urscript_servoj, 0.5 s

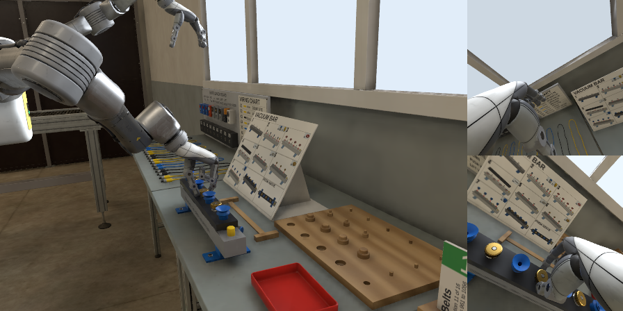R joints 31 91 -68 134 20 -59 98, 498 -421 93, 0 -1 -100, 95 -30 0, 11, tips 15 31 134, 22 68 135, 7 49 68, -12 46 60. L joints 111 37 -67 69 -102 90 -124, 673 -30 506, 0 0 -100, -100 0 0, 104, tips 9 10 133, 25 -112 135, 6 -113 135, -11 -113 131. Torso joints 757. Camera 86 -1242 415, 51 82 -24, 84 -54 -5
servoj([0.5341, 1.5906, -1.1820, 2.3312, 0.3493, -1.0274, 1.7077]) # right
rq_move(229) # right
set_thumb([0.015, 0.031, 0.134]) # right
set_index([0.022, 0.068, 0.135]) # right
set_middle([0.007, 0.049, 0.068]) # right
set_ring([-0.012, 0.046, 0.060]) # right
servoj([1.9418, 0.6389, -1.1761, 1.2091, -1.7738, 1.5631, -2.1602]) # left
rq_move(0) # left
set_thumb([0.009, 0.010, 0.133]) # left
set_index([0.025, -0.112, 0.135]) # left
set_middle([0.006, -0.113, 0.135]) # left
set_ring([-0.011, -0.113, 0.131]) # left
set_torso([0.757])

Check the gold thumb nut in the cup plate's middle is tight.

servoj([0.5372, 1.5748, -1.1749, 2.3386, 0.3585, -1.0754, 1.7486]) # right
rq_move(255) # right
set_thumb([0.028, 0.060, 0.123]) # right
set_index([0.021, 0.041, 0.124]) # right
servoj([1.9410, 0.6399, -1.1760, 1.2092, -1.7737, 1.5626, -2.1611]) # left
